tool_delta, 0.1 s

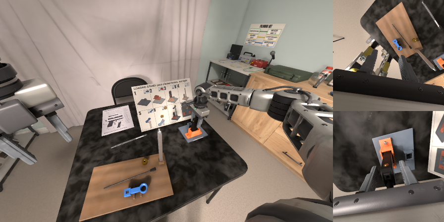R 172 452 476, 0 100 0, -38 0 92, 50. L -239 194 135, 0 100 0, 56 0 83, 50. Base. Camera 1283, 0 61 79, 100 0 0

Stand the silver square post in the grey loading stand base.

R500500499500500500500 L500500500 B500500500
